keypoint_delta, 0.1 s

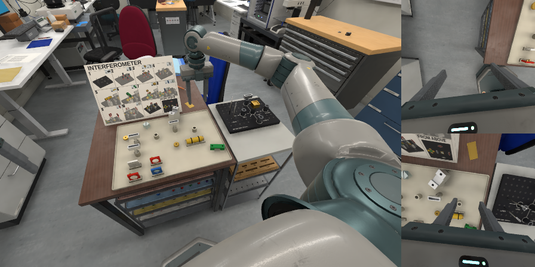R -14 441 613, 1 100 1, 96 -1 27, 63. L -541 400 191, 0 100 0, 87 0 50, 128. Camera 1337, 0 74 67, 100 0 0

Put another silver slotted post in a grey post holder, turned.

R451508476494499495503501499 L500500500
